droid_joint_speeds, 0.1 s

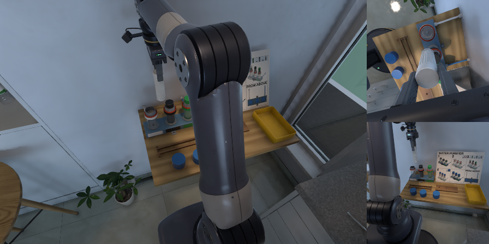R joints -6 34 54 0 93 96, 574 51 332, 0 0 -100, 100 0 0, 37. Torso joints 547. Base. Head -17 50. Camera 15 131 719, 62 -19 -76, -30 -95 0

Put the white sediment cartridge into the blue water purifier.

[-0.31, 0.20, -0.11, -0.04, -0.12, 0.36, 0.72, 0.000, 0.000, 0.000, 0.00, 0.00, 0.00]
